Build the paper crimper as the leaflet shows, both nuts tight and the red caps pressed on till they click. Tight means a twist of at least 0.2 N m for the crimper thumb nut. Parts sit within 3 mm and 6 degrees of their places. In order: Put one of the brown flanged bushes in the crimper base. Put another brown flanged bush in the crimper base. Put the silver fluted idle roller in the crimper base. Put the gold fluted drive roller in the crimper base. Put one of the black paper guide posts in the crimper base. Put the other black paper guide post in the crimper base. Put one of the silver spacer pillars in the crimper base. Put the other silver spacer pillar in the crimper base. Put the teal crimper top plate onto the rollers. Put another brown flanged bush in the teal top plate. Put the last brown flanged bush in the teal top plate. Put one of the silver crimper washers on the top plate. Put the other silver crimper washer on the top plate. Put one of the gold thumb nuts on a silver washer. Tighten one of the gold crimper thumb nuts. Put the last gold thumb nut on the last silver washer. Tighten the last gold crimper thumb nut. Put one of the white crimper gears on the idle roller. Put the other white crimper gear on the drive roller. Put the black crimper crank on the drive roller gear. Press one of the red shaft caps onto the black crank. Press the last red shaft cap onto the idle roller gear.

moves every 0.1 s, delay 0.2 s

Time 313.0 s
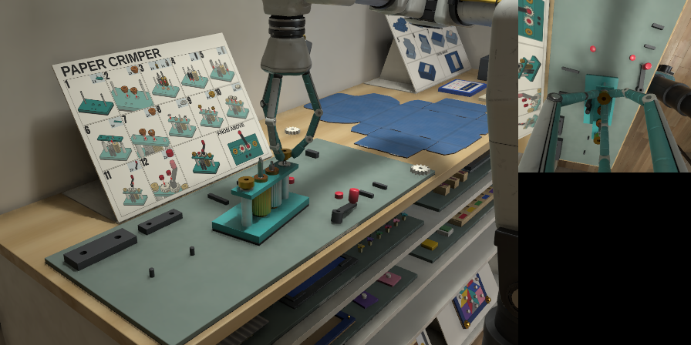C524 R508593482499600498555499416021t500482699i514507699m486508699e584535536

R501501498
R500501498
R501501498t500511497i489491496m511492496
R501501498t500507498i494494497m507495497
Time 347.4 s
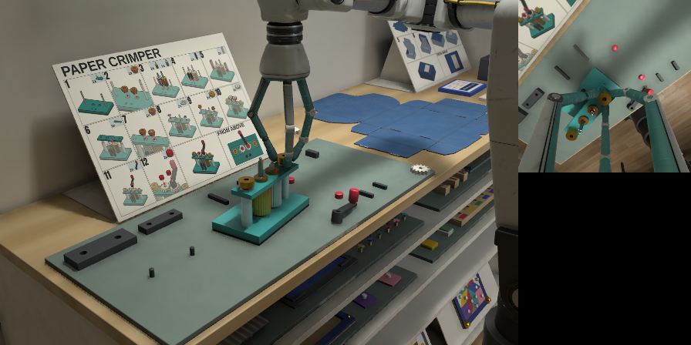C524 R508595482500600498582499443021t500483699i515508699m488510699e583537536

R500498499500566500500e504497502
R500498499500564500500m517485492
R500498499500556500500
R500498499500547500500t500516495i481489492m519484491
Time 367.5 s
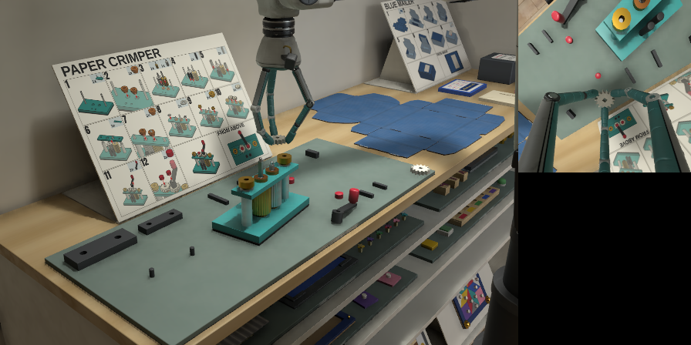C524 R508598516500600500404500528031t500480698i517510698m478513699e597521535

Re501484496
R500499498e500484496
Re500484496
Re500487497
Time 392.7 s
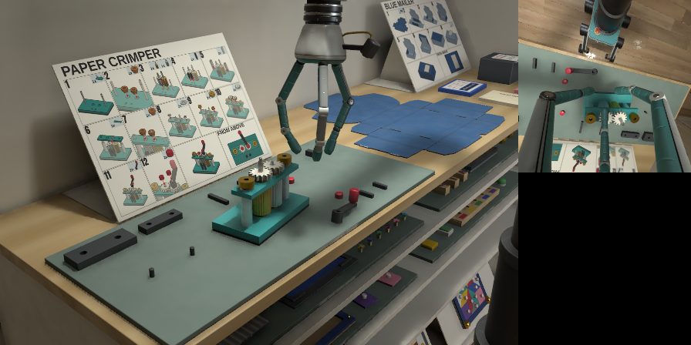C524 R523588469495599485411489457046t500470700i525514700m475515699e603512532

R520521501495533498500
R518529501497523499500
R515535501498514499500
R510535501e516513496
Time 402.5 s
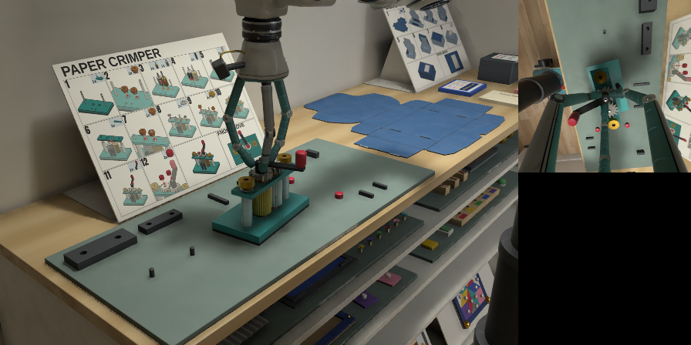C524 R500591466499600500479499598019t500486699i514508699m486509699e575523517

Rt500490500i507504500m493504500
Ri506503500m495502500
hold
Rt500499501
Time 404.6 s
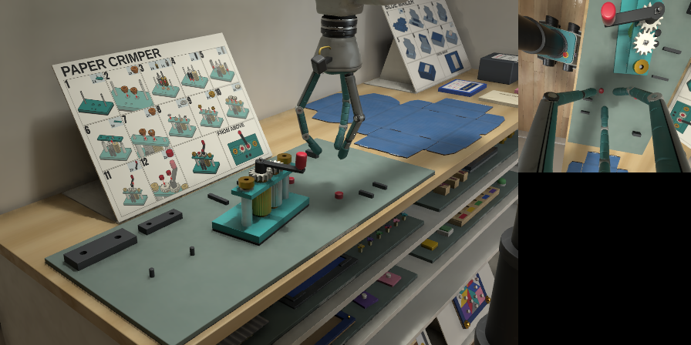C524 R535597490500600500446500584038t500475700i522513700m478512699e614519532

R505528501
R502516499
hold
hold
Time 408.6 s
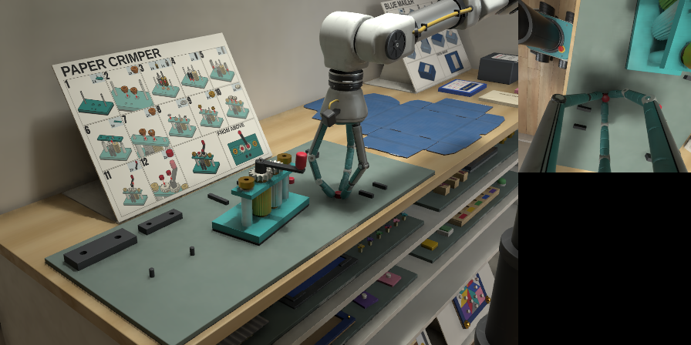C524 R537616491500600500445500584017t500488699i513508700m486508699e617526528

hold
Rt500497501
Ri501500500
hold
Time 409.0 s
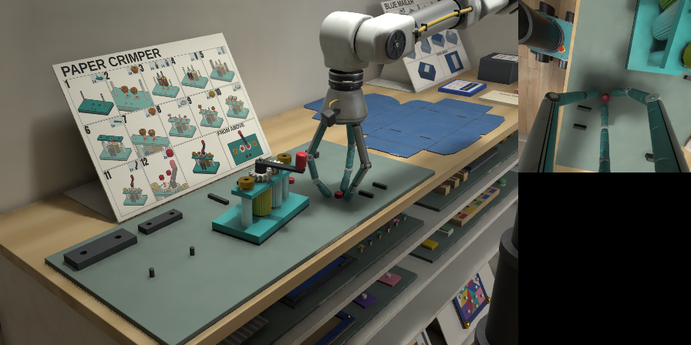C524 R537616491500600500445500584032t500478700i519511700m481511699e617526528

R500498498
hold
R500495498
R500488498
R500482498
R501477499
R501480499
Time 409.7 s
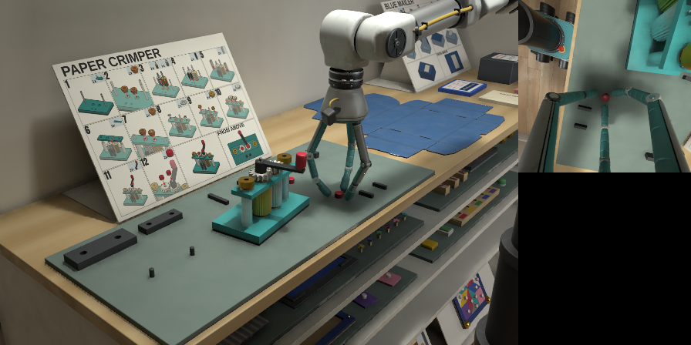C524 R537614491500600500445500584032t500478700i519511700m481511699e617525529

R501486499
hold
hold
hold
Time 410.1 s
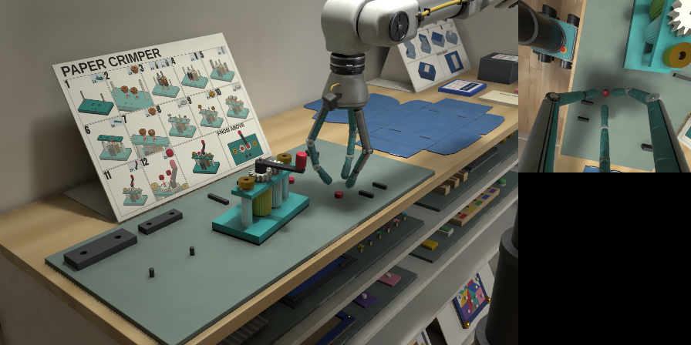C524 R537609491500600500445500584032t500478700i519511700m481511699e618523530

hold
R499495498
R498493498
R498496498
R499501498
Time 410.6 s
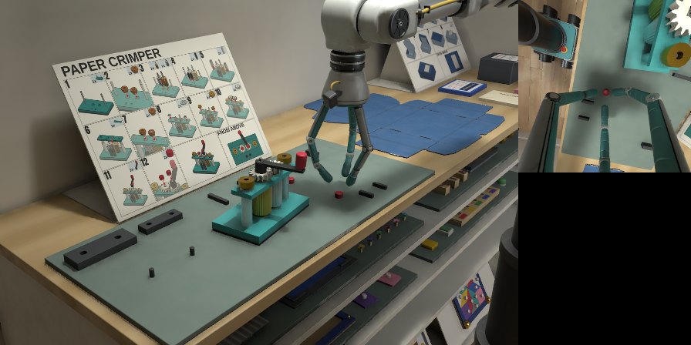C524 R537608491500600500445500584032t500478700i519511700m481511699e618523530

R500503498
hold
hold
R500500499
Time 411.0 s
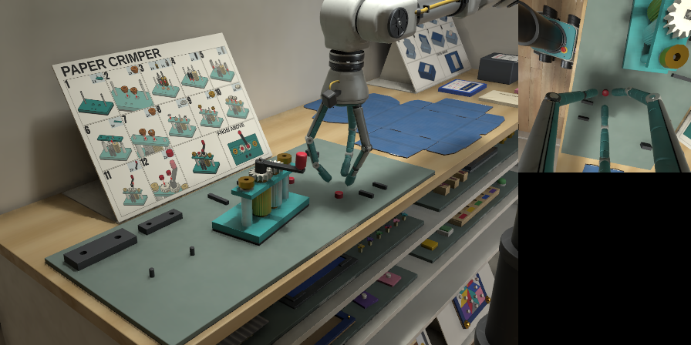C524 R537608491500600500445500584032t500478700i519511700m481511699e617523530

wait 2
R500508499
R499516500
R499522500
R500521500
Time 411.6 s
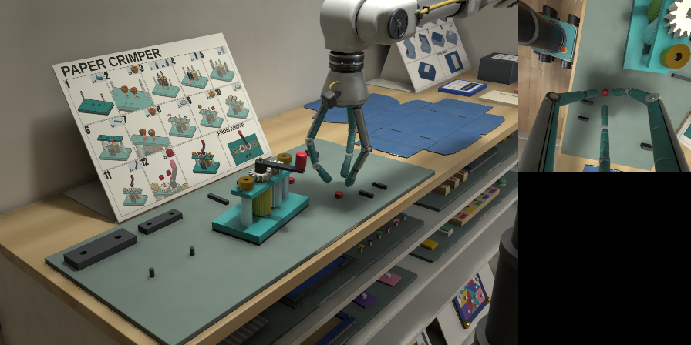C524 R537610491500600500445500584032t500478700i519511700m481511699e617525529

R500515499
hold
hold
hold
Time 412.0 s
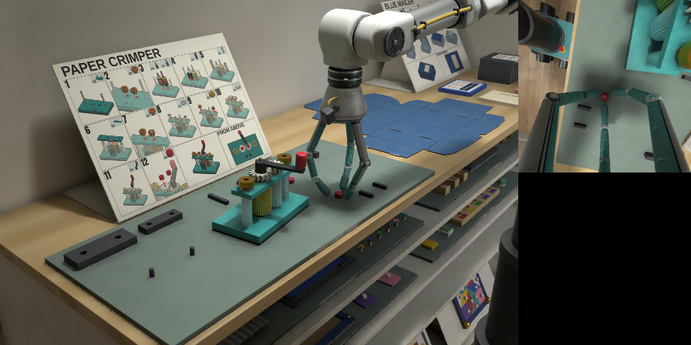C524 R537616492501600500445501584032t500478700i519511700m481511699e617527528

hold
Rt500506500i495497500m503498501
hold
Rt500506500i495497500m504498500
Rt500506500i495497500m505497500
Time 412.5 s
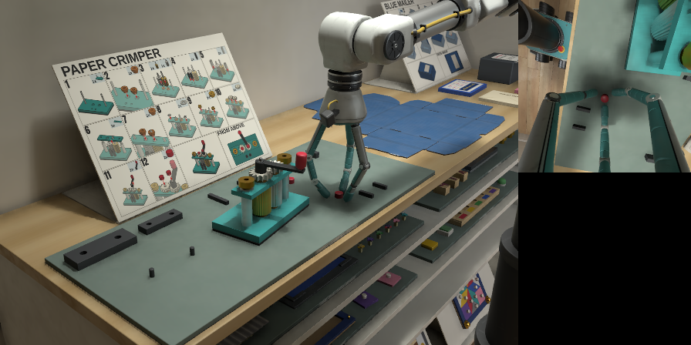C524 R537617492500600500445500584027t500481700i517510700m482510700e617527528

Rt500506500i495497500m505497500
Rt500506500i495497500m505497500
Rt500502500i499499500m501499500
Rt500505498i494497497m506496497
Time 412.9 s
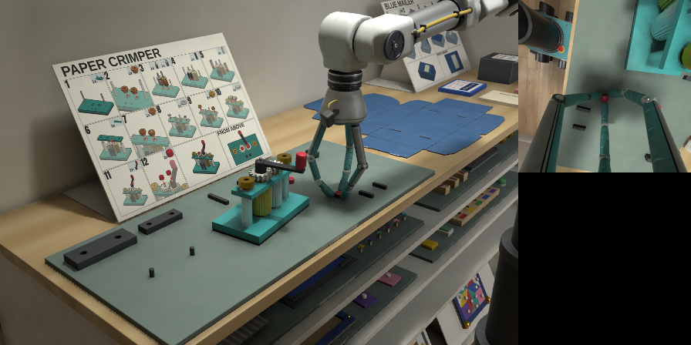C524 R537617492500600500445500584014t500488700i512507700m487508700e617527528

Rt500509496i489494495m512493495
Rt500511495i485491493m516491493
hold
hold
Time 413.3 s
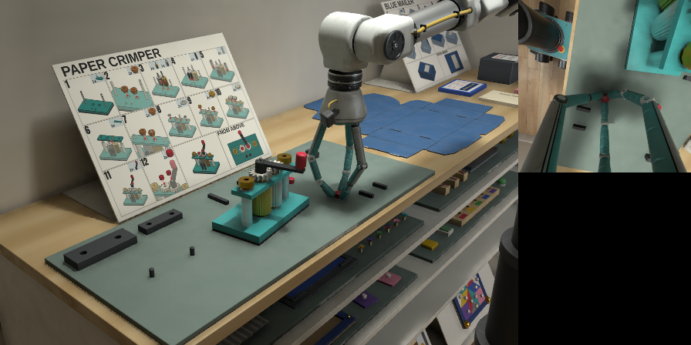C524 R537617492500600500445500584011t500490699i511506699m488507700e617527528

Rt500509497i485493494
hold
hold
R500490499t500508497i487494495m513493495e501492504
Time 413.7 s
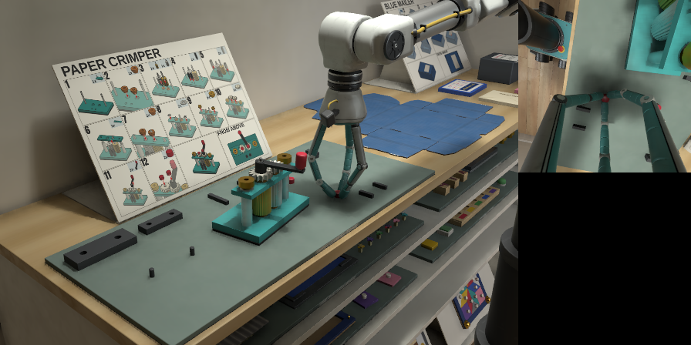C524 R537617492500600500445500584011t500491699i511506699m488507699e617527528

R498479498t500507498i488495496m512494496
R494462497i489495496
R488450494t500506498i489496496m511495496
R477442489500499500500
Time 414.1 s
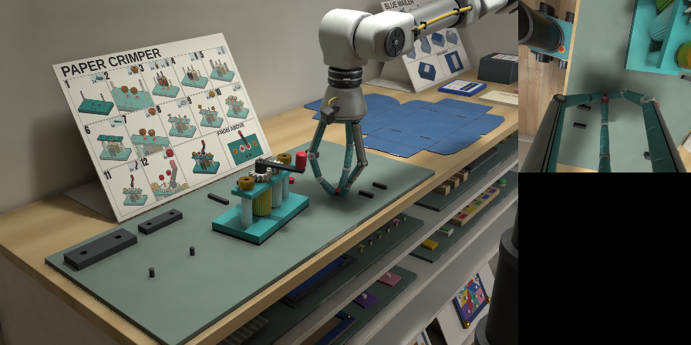C524 R537613492500600500445500584011t500491699i510506699m488507700e617524529

R467440483t500506498i490496496e463478505
R458444478500498499500
R453450475500498499500t500505499i490496497
R451455472500498499500
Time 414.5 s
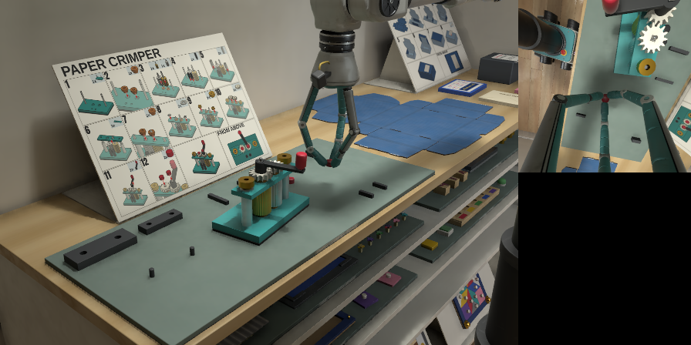C524 R529595488500600500445500583011t500490699i511506699m488507700e606518531

R452459472500498500500m510495496
R458476473500498500500i490496497
R466497476500498500500m510496496
R479514483
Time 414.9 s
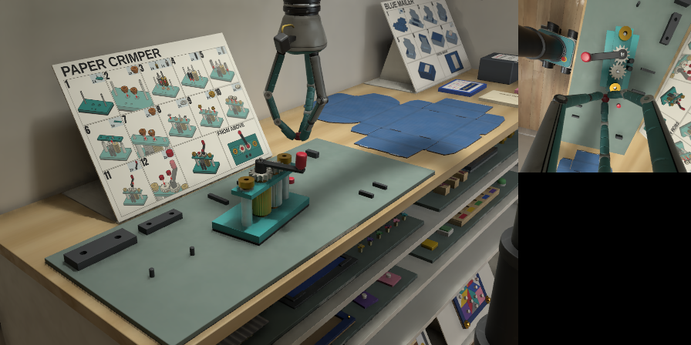C524 R513580480501600500443501582011t500490699i511507699m488507699e587514527

R490521490
R497516496
R500509498
hold
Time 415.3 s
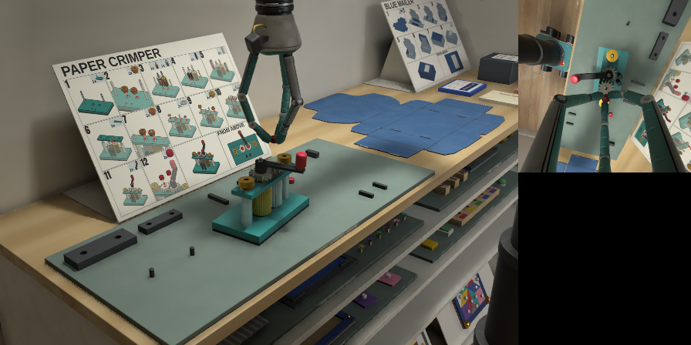C524 R506584475501600500441501581012t500490699i511507699m488507699e582517523

hold
hold
hold
R499502498499500501500
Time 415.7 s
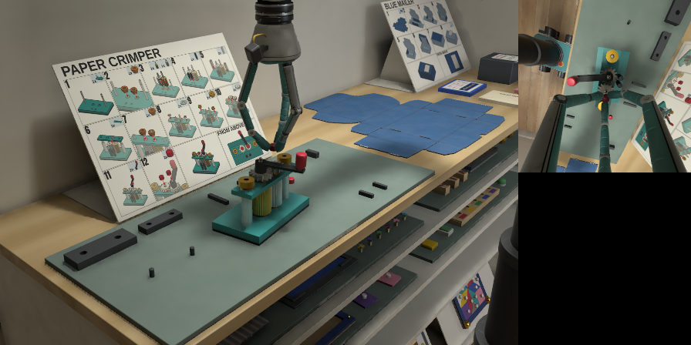C524 R506586475501600500441501581012t500490699i511507699m488507699e582517523

R499506497497500501500
R498509497496500502500
R499510497496500502500
hold
R499503498
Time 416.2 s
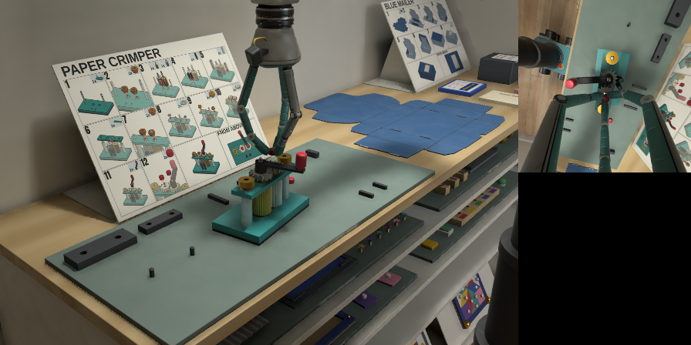C524 R505588474499600496441503581012t500490699i511507699m488507699e584519523

hold
hold
hold
hold
hold
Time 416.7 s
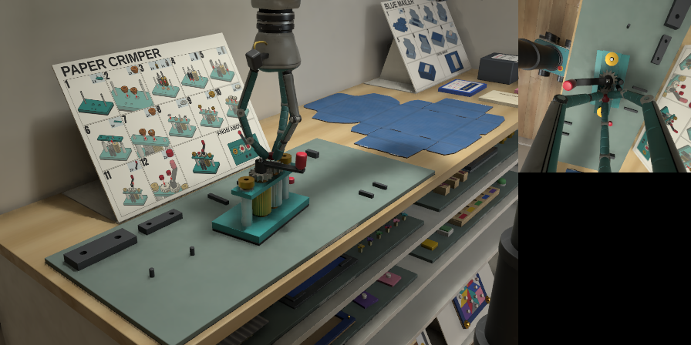C524 R505590474498600495441503581012t500490699i511507699m488507699e584520523

R500500498
hold
R500501498
R500501498
R500502498
hold
R500501499
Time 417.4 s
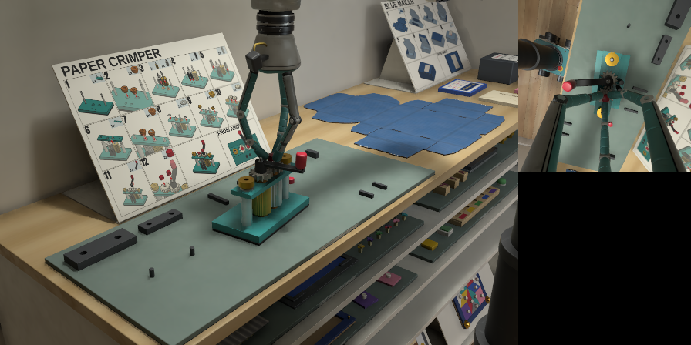C524 R505590474498600495441503581012t500490699i511507699m488507699e584520523

R500501499
Rt500504498i489497496m510497497
R500501498
R500501498
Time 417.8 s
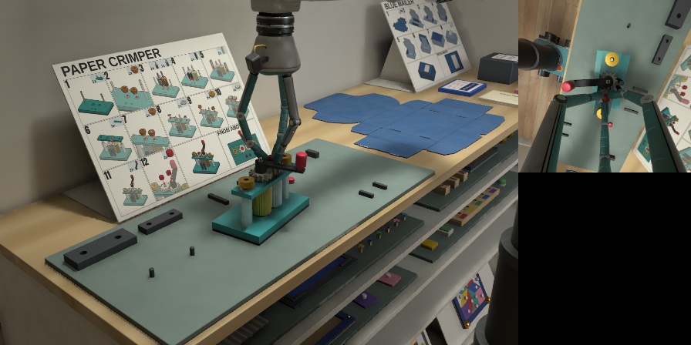C524 R505591474498600495441503581012t500490699i511507699m488507699e584521523

R500502498
hold
R500501498
R500501498
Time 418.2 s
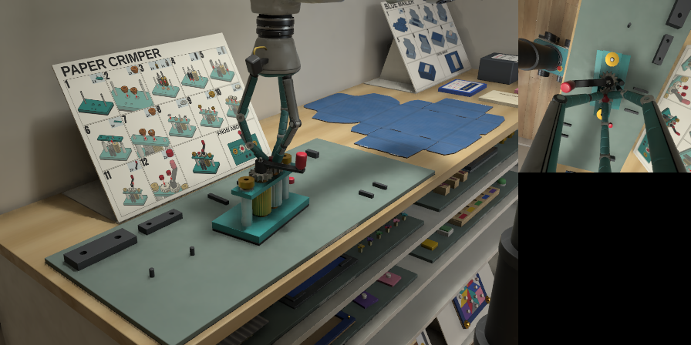C524 R505592474498600495441503581012t500490699i510507699m488508699e584521523

R500501498
R500501498
R500501498
hold
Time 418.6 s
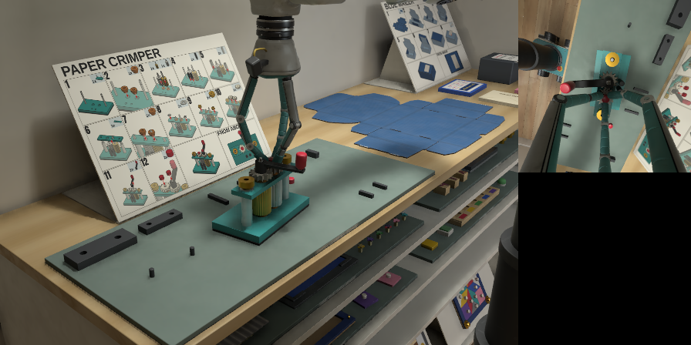C524 R505592474498600495441503581012t500490699i510507699m488508699e584521523

hold
hold
R500502499t500507498i485494494m516493494
R500504499t500508498i484494494m517493494
R500505499
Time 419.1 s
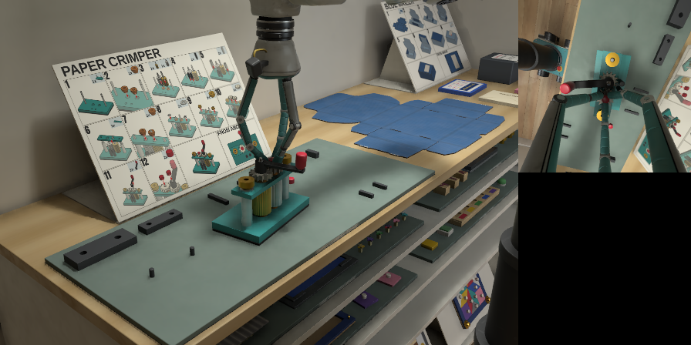C524 R505592474498600495441503581011t500491698i510507699m488508699e584521523

Ri484494494m516494495
hold
hold
hold
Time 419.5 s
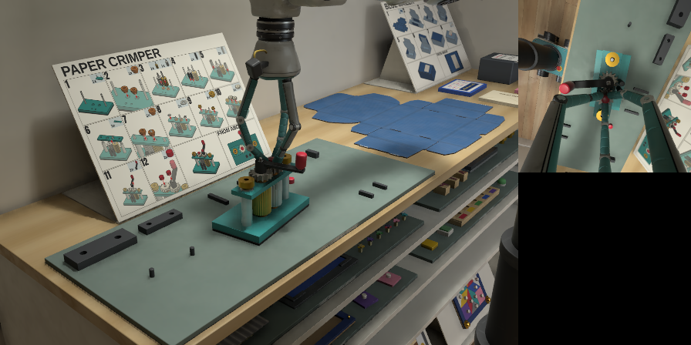C524 R505593474498600495441503581010t500491699i510507699m489507699e584522523

hold
R500499499
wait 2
R500500499
R500499498
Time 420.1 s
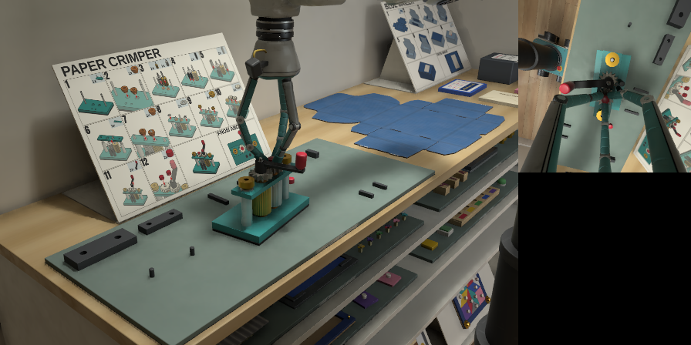C524 R505592474498600495441503581010t500491699i510507699m489508699e584521522

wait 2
R500500499
hold
R500502499t500504499i492497498m508496498
R501504499t500500499i500500501m500500501
R501505499t500499500i501501500m499501500
R501505499t500498500i501501500m499501500
Rt500498500i501501499m498501500
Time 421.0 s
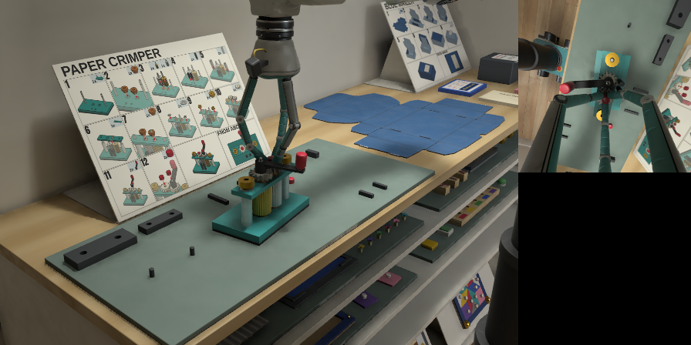C524 R505592474498600495441503581012t500491698i511507700m488508700e584522523

Rt500497500i502502500m496502501
Rt500494500i505503500m493503501
Rt500494501i506503501m492503502
Rt500495501i507503501m491504503
